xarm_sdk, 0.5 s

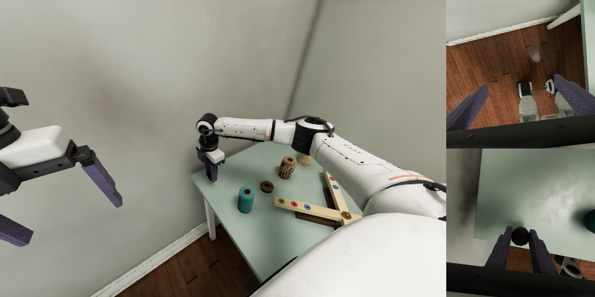R 542 -212 62, 1 0 -100, -99 -14 -1, 32. L 399 131 296, 0 0 -100, 0 -100 0, 128. Base. Head -30 39. Camera 144 -42 568, 67 -39 -63, -50 -87 0
right.set_servo_cartesian([542.3, -211.8, 62.2, -179.5, -0.1, -81.9])
right.set_gripper_position(214)
left.set_servo_cartesian([398.6, 130.5, 296.4, 179.9, 0.1, 0.0])
left.set_gripper_position(850)
base.move(0.0, 0.0, 0.0)
head.move(-29.9, 39.2)

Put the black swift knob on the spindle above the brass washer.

right.set_servo_cartesian([482.0, -299.2, 110.8, -180.0, 0.2, -71.7])
right.set_gripper_position(148)
left.set_servo_cartesian([398.5, 130.3, 296.6, 180.0, 0.0, 0.0])
